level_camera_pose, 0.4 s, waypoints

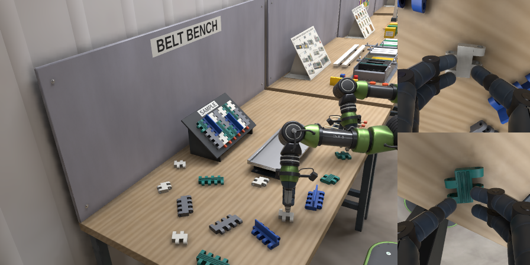R 546 764 1311, 0 100 0, -4 0 100, 16, tips 0 -17 145, 12 16 147, -12 16 147. L 233 766 958, 0 100 0, -26 0 -97, 16, tips 0 17 145, 12 -16 146, -12 -16 146. Base. Camera 1641, -4 45 89, 100 8 0
R637691578500600500496500600016t500500500i500500500m500500500 L558692489500600500474500403016t500500500i500500500m500500500 B500500500

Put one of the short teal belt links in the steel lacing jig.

R636691578500600500496500600016t500500501 L558697489500600500475500403016
